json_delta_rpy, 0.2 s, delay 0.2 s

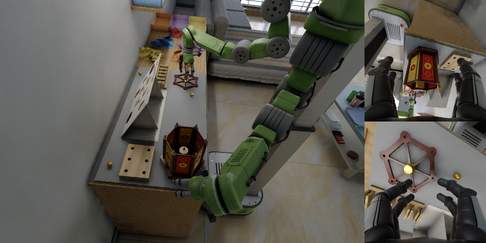R 425 -360 916, -1 1 -100, -43 90 1, 50, tips 18 -33 146, 18 33 147, -18 33 147, -18 -33 147. L 383 435 1006, 11 -48 -87, 97 23 0, 126, tips 18 74 147, 18 -74 147, -18 -74 147, -18 74 147. Base. Camera 475 736 1645, -4 -68 -74, -100 -3 8

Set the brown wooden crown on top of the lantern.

{"right": {"position": {"x": -1.9, "y": -14.9, "z": -6.6}, "rotation": {"roll": -0.1, "pitch": -0.4, "yaw": 0.3}}, "left": {"position": {"x": 0.1, "y": -0.3, "z": 0.1}}}
